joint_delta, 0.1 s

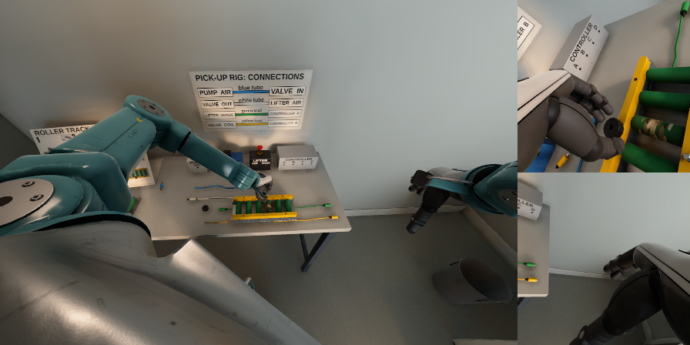R joints 70 31 -57 122 44 -107 68, 458 -114 347, 0 0 -100, 100 0 0, 96, tips 15 -12 123, 21 106 124, 4 106 125. L joints 82 52 -124 104 19 -45 97, 465 278 77, 0 1 -100, -100 -1 0, 34, tips 15 -22 124, 24 -71 126, 6 -71 125. Torso joints 411. Base. Head 35 47. Camera 102 46 668, 56 39 -73, 57 -82 0

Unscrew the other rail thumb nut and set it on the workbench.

R500500500499500501499500 L566508408429543786255499t500499500i500500500m501499500 B500500500
